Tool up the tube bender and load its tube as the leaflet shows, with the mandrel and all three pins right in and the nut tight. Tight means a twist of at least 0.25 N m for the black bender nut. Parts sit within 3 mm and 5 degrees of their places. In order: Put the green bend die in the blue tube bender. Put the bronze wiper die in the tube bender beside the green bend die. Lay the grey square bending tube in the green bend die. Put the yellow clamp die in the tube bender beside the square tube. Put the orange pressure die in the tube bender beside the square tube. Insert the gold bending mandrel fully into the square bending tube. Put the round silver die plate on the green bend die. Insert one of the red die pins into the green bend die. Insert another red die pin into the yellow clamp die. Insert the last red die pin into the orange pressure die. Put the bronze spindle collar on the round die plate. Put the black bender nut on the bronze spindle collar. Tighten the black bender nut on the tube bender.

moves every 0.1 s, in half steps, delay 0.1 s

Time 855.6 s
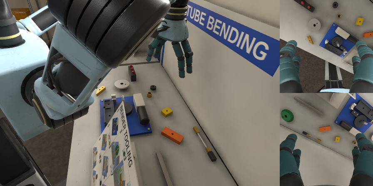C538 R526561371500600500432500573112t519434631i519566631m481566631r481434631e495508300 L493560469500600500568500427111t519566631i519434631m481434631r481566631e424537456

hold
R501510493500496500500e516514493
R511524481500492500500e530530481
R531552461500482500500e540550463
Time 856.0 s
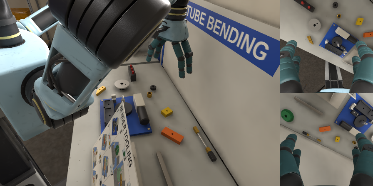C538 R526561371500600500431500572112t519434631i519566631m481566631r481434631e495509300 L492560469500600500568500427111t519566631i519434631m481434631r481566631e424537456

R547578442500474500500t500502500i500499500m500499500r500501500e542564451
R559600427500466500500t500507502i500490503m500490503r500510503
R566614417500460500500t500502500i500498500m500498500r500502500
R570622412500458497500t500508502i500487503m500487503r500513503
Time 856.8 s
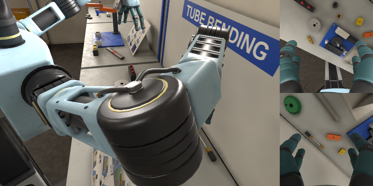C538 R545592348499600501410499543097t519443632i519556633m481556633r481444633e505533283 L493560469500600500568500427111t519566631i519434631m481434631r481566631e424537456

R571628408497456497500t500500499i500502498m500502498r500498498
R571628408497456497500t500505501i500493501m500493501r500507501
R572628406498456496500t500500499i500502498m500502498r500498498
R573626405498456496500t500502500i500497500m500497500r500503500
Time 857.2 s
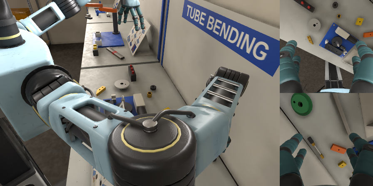C538 R555610336499600501403498524093t519445632i519553633m481553633r481447633e506543278 L493560469500600500568500427111t519566631i519434631m481434631r481566631e424537456

R575626403498458496500t500512501i500482501m500482501r500518501
R575626403498458496500t500501500i500497500m500497500r500503500
R573626405498458496500t500510500i500483500m500483500r500517500
R566622414498462496500t500493498i500511498m500511498r500489498
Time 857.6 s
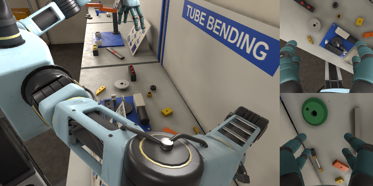C538 R569632320499600501400499498077t519451633i519544633m481544633r481456633e508551278 L493560469500600500568500427111t519566631i519434631m481434631r481566631e424537456

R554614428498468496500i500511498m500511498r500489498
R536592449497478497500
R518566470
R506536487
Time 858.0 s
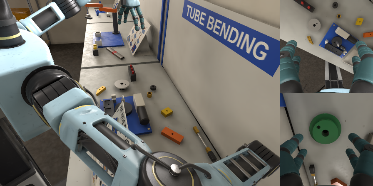C538 R577648310499600501402499482089t519447631i519552632m481552632r481448632e511567280 L493560469500600500568500427111t519566631i519434631m481434631r481566631e424537456

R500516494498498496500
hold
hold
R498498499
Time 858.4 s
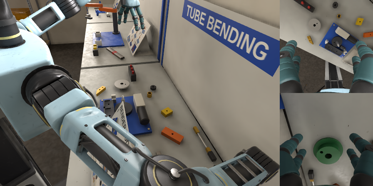C538 R578653308500600500402500480092t519446631i519554631m481554631r481446631e511571281 L493560469500600500568500427111t519566631i519434631m481434631r481566631e424537456

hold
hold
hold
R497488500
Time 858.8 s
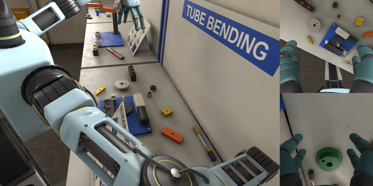C538 R578653308500600500402500480092t519446631i519554631m481554631r481446631e511571281 L493560469500600500568500427111t519566631i519434631m481434631r481566631e424537456

R495476503500496500500
R490462521500482500500
R482454545500464500500
R475466579500440500500
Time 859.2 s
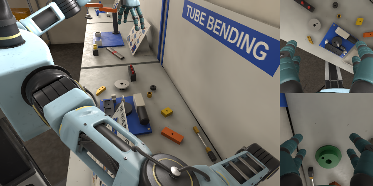C538 R578649310500600500403500475092t519446631i519554631m481554631r481446631e511569280 L493560469500600500568500427111t519566631i519434631m481434631r481566631e424537456

R467484603500422500500
R466508610500416500500
R468524602500422500500
R476532571502444501500
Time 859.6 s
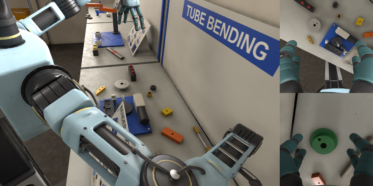C538 R573647325500600499420500440092t519446631i519554631m481554631r481446631e512572282 L493560469500600500568500427111t519566631i519434631m481434631r481566631e424537456

R485532542
hold
R495512506501496498500
hold
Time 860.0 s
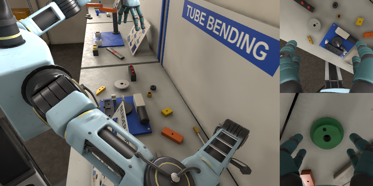C538 R571652332499600500432499426092t519446631i519554631m481554631r481446631e513579285 L493560469500600500568500427111t519566631i519434631m481434631r481566631e424537456

hold
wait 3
R496496499
R494496498
hold
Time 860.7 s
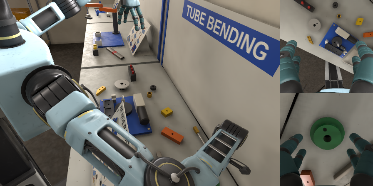C538 R571653332500600500433500426092t519446631i519554631m481554631r481446631e513579285 L493560469500600500568500427111t519566631i519434631m481434631r481566631e424537456

R496496499
hold
hold
R496508499
R496520499500502500500
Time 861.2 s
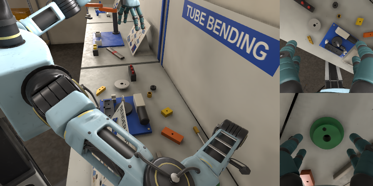C538 R571652332500600500433500426092t519446631i519554631m481554631r481446631e513579285 L493560469500600500568500427111t519566631i519434631m481434631r481566631e424537456

R494540498500504500500
R496554499
R494552500500504500500
R496540499t500506500i500495500m500495500r500505500
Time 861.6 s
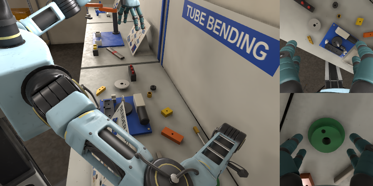C538 R571657332500600500432500427092t519446631i519554631m481554631r481446631e512581286 L493560469500600500568500427111t519566631i519434631m481434631r481566631e424537456

R497522500t500512500i500489500m500489500r500511500
R497510500t500512500i500489500m500489500r500511500
Rt500512500i500489500m500489500r500511500
Rt500511500i500489500m500489500r500511500
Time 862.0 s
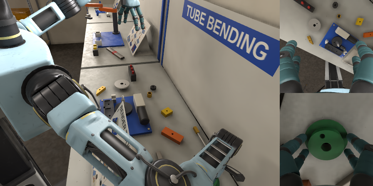C538 R571663331499600500431500428074t519456631i519545631m481545631r481454631e512584287 L493560469500600500568500427111t519566631i519434631m481434631r481566631e424537456

Rt500505500i500490500m500490500r500510500
Rt500499500i500496500m500496500r500504500
Rt500505499i500492499m500493499r500507499
Rt500517497i500477495m500477495r500523495
Rt500527494i500463489m500463489r500537489
R497486500t500528493i500460487m500460487r500540487
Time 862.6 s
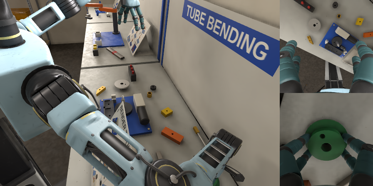C538 R571663332500600500431500428058t519463631i519537631m481536631r481464631e512584287 L493560469500600500568500427111t519566631i519434631m481434631r481566631e424537456

R494472500
R483444514498498499500
R466414534498494499500
R441396563501490498500
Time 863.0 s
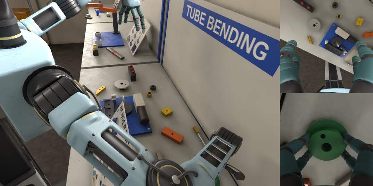C538 R570661332499600500431499428057t519464631i519537631m481536631r481464631e512583286 L493560469499600500568500427111t519566631i519434631m481434631r481566631e424537456

R419384586500486500500
R406384601500484500500
R399388609500482500500
R398394610500480500500
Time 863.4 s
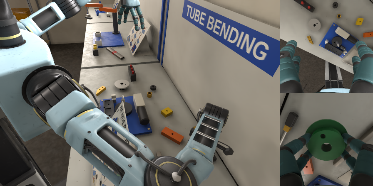C538 R559644345500600499437500423056t519464630i519537631m481536631r481465631e513577284 L493560469500600500568500427111t519566631i519434631m481434631r481566631e424537456

R395398613502478501500
R393408616502472501500
R391418622502464501500
R390434629500454500500e534548608
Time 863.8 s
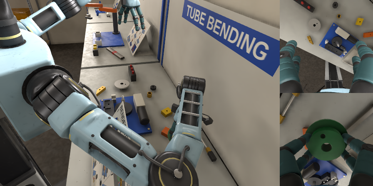C538 R543630363500600500446500416056t520465630i519537631m481536631r481465631e515581290 L493560469500600500568500427111t519566631i519434631m481434631r481566631e424537456

R387448635500446500500e540520616
R388464638501436498500e541496624
R388480638501428498500e537482626
R387496635501418498500e525486634
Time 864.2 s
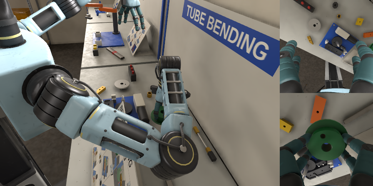C538 R527623383500600499473500404056t520465630i519537631m481536631r481465631e521586307 L493560469500600500568500427111t519566631i519434631m481434631r481566631e424537456

R389508634502410501500e510498640
R394514628502400501500e495506638
R400514617502394501500e485508629
R409510601503390500500e481502612
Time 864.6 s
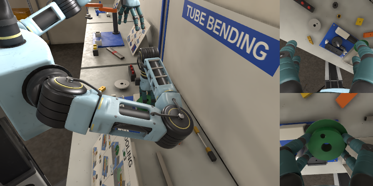C538 R511626404500600499520499402056t520465630i519537631m481536631r481465631e524585328 L493560469500600500568500427111t519566631i519434631m481434631r481566631e424537456

R415504585503388500500
R426500568503388500500
R435496555503388500500i501460487m501461487r501538487
R444496541503388500500
